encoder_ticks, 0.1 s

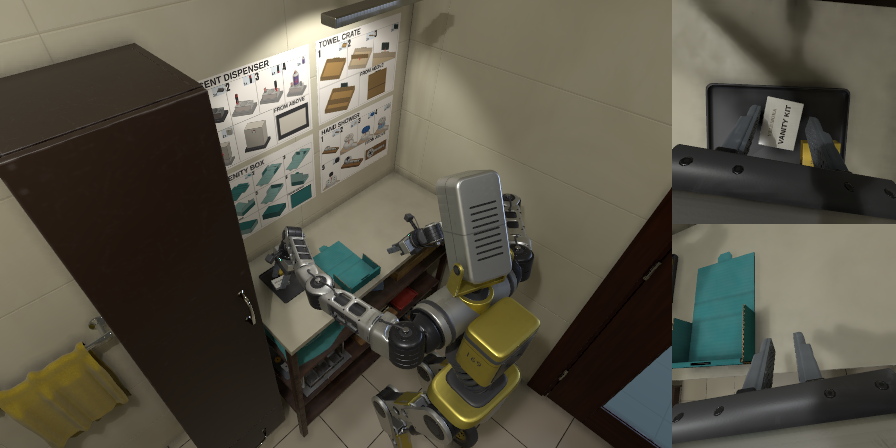R joints 79 55 -94 130 -140 63 -103, 450 -130 900, 61 24 -75, 22 -97 -13, 24. L joints 80 14 -85 33 -118 89 -74, 620 279 846, 2 36 -93, 100 -6 0, 55. Torso joints 373. Base. Camera -257 662 2032, 58 -43 -69, -60 -80 0
2948,2669,982,3527,456,2769,879,24,2958,2212,1081,2426,710,3063,1211,55,373,0,0,2048

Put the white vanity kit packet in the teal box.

2948,2669,982,3527,456,2769,879,24,2957,2214,1080,2428,709,3062,1211,52,373,0,0,2048
